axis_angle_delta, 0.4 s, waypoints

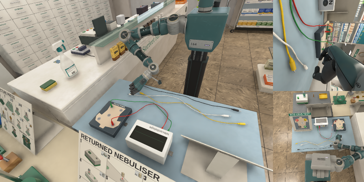R 412 -338 55, 17 -75 -64, 98 20 4, 12, tips 18 28 106, 18 66 108, 7 43 74, -10 40 66, -21 39 59. Base. Camera 965 116 669, -61 -45 -66, -51 85 -12

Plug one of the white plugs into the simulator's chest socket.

position: -0.7 -3.0 -3.5; rotation: -0.59 0.12 0.80 7.4; gripper: 1.2; thumb: 0.0 0.0 0.0; middle: 0.0 0.1 -0.1; ring: 0.0 0.0 0.0; little: 0.0 0.0 0.0
base: 0.0 0.0 0.0
